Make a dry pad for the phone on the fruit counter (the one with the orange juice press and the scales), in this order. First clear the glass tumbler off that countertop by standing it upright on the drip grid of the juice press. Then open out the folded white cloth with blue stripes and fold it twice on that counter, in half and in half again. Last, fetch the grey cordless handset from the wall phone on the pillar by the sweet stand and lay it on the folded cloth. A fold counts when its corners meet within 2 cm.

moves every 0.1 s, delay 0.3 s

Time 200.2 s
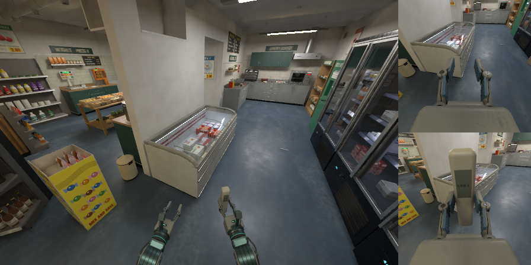C529 R536655350482500598598500518039e569711244 L474663348524510597597505476044e436711241 E500528

B502499500
B506498499
B510497498
B514496497
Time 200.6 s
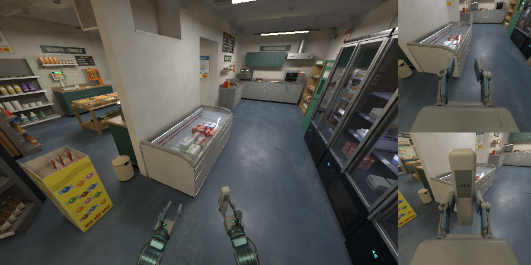C529 R536655350483500598598500517039e569711244 L474663348524510597597505476044e436711241 E500528

B518494496
B523493495
B527492494
B530491493
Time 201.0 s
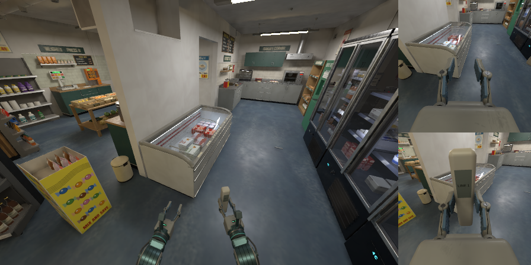C529 R536655350483500598598500517039e570711244 L474663348524510597597505476044e437711241 E500528

B534489492
B538488491
B541487491
B545486490
